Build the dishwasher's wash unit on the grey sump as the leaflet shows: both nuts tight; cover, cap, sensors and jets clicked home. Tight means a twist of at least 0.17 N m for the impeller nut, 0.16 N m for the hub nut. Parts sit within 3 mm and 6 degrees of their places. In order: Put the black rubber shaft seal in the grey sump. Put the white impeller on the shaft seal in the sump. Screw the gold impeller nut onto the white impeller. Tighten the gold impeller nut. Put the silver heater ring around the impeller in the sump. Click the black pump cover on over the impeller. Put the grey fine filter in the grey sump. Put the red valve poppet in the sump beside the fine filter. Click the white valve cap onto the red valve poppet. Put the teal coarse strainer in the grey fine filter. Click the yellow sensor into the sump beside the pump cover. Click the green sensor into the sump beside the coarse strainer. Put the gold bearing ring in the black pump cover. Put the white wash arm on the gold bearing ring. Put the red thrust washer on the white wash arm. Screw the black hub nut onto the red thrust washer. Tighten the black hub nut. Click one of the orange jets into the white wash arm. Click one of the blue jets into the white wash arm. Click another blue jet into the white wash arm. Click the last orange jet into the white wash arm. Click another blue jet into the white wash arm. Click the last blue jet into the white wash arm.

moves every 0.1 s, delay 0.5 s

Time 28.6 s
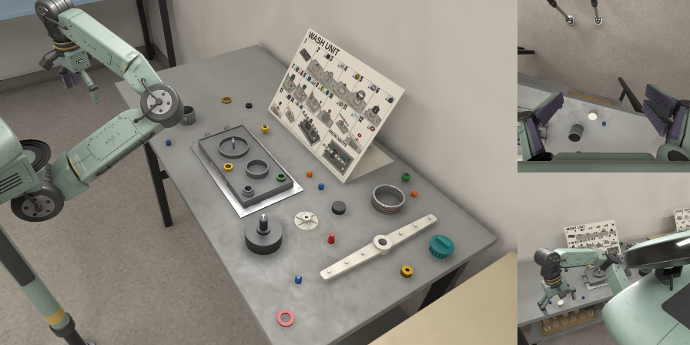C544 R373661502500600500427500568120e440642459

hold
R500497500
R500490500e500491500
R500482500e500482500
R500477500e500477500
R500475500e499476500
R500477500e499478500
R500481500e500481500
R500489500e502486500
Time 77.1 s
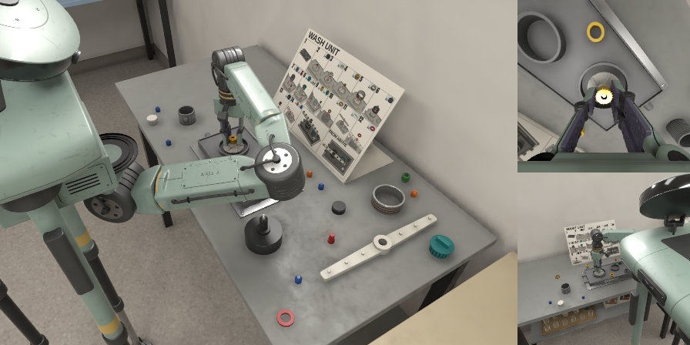C544 R480687484500600500403500526024e510642400

R500500500500508500504
R500501500500517500500
R499501500500532500500
R499501500500546500500
R499501500500551500500
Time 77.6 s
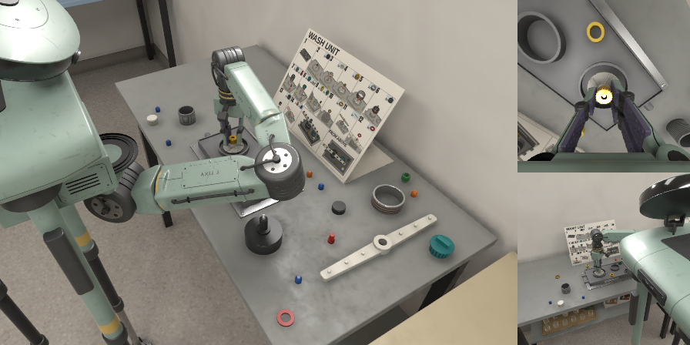C544 R480687484500600500403500526023e510642400

R499501500500553500500
R499501500500551500500
R499501500500553500500
R499501501500552500500e496488498
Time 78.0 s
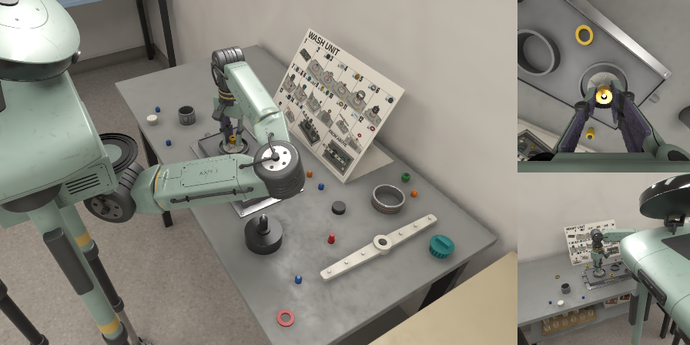C544 R480687483500600500414500551023e510639399

R499501501500552500500e499496499
R499501501500552500500e501502500
R499501501500553500500e501502500
R499501501501552500500e499498500
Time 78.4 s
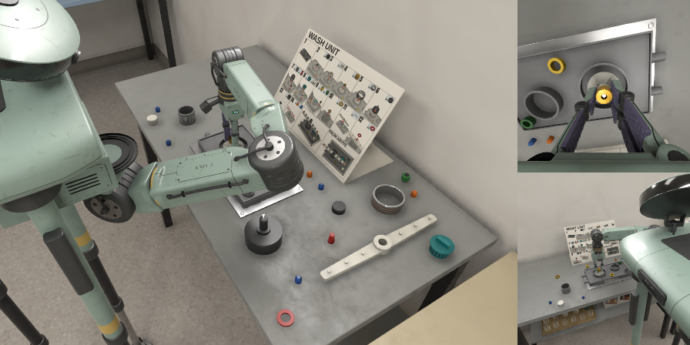C544 R480687483500600500476500597023e508632397

R499501501501553500500e501502499
R499501501501553500500
R499501501501552500500e500501501
R500501501500552500500e501502501
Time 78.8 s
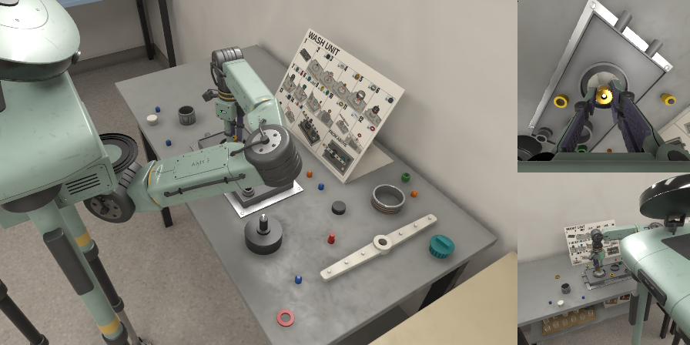C544 R480687483500600500553500585023e507629397

R500501501501552500500e502505501
R500501501501554500500e500501500
R500501501500553500500e500500500
R500501501500553500500e501502500
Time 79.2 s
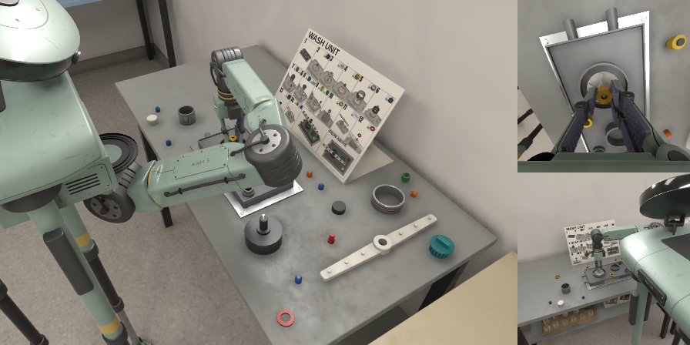C544 R480687483500600500598500522023e506627397

R500501501501553500500e499498500
R500501501501553500500e500501500
R500501501501552500500e501502499
R501501501501553501500e501503500
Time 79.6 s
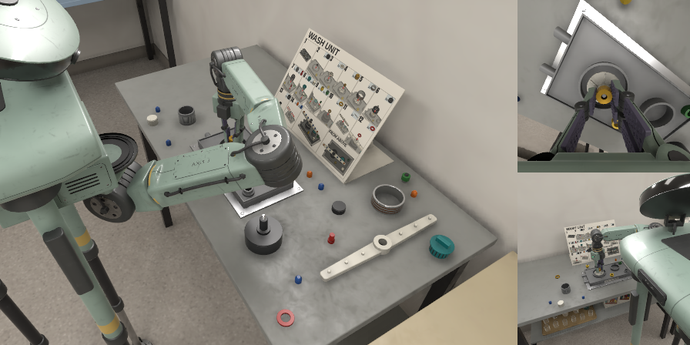C544 R480687483500600500584500446023e506628397

R500501501501549500500e500499499
R500501500501531500500
hold
R500501500500501500500
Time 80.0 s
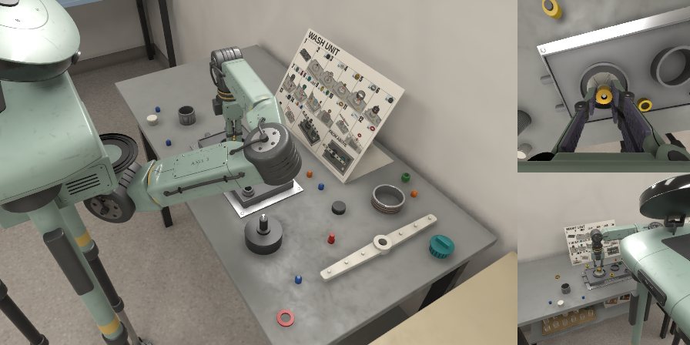C544 R480687483501600500520500402023e506628397

hold
R500501500500500500515
R500501500500500500511
hold
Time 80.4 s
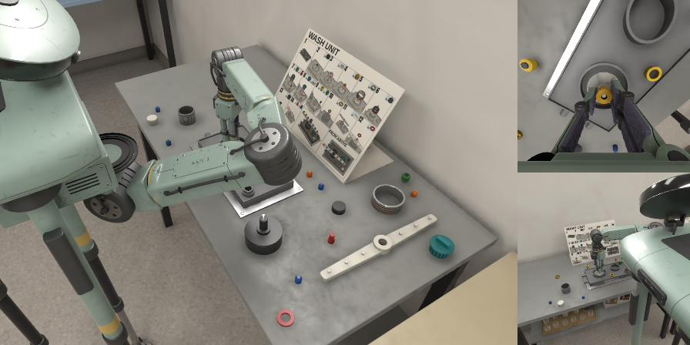C544 R480687484500600500456500410023e506627397

hold
R500500500500496500500
R500500500500477500500
R500500500500457500500
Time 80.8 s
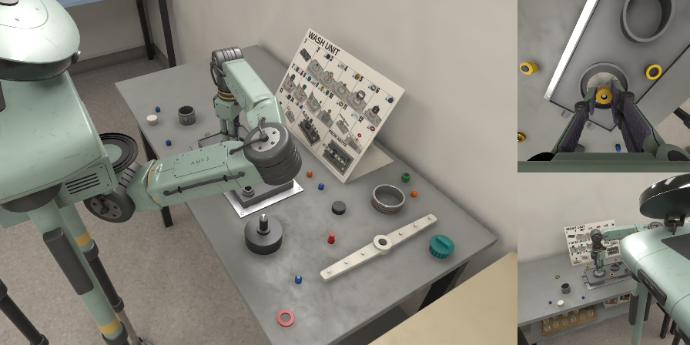C544 R480687484500600500454500411024e506627397

R500500500500448500500
R500500500500445500500
R500500500500446500500e506522504
R500500500500446500500
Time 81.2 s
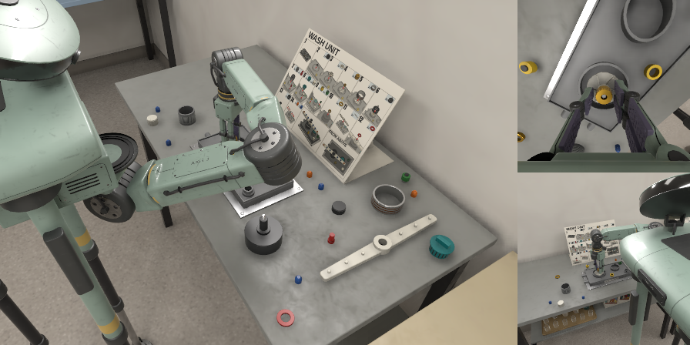C544 R480687484500600500457500410034e506628397

R500500500500447500500
R500500500500447499500e500499500
R500500500500445499500
R500500500500446500500e500500500
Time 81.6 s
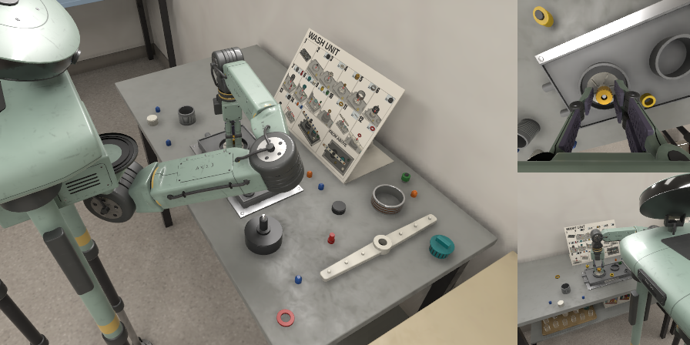C544 R480687484500600500527500404034e509635398

R500500501500447500500e499496499
R501500500500446500500e499498501
R500500499500447500500e499497499
R500500500500446500500
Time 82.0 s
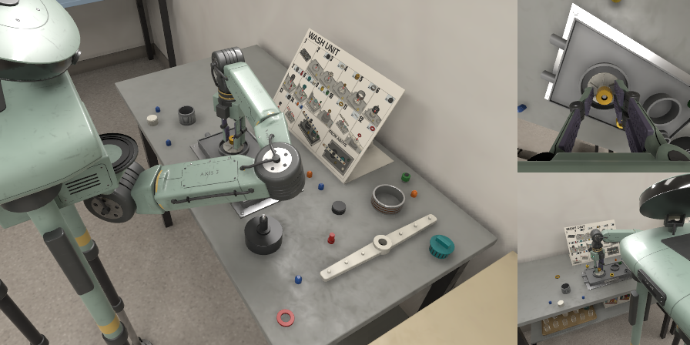C544 R480687484500600500589500454034e510640400

R500500500500445500500e500500500
R500500500500446500500e499497500
R501500500500446499500
R500500500500446500500e500500500
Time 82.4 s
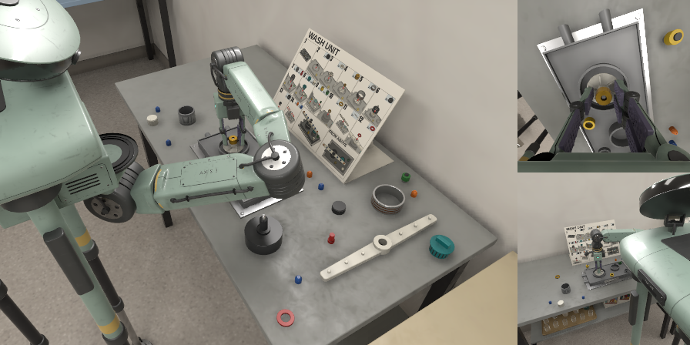C544 R480687484500600500594500533034e510640400

R500500500500447500500e499497500
R500499500500447499500e500501502
R500500500500446500500e500499499
R500500500500447500500
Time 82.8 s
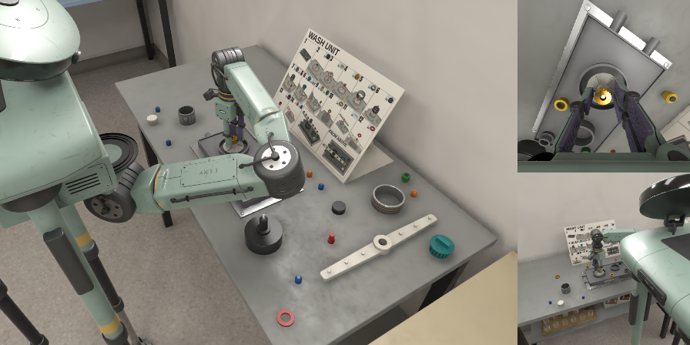C544 R480687484500600500540500592034e510640399

R500500500500447500500e500500501
R500500500500449500500e499496499
R501500500500468499500
R500500500
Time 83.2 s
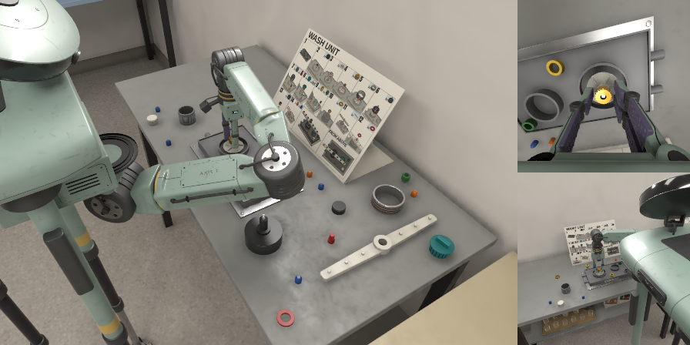C544 R480687484500600500450500587034e510640399

hold
hold
R500500500500500500482
hold
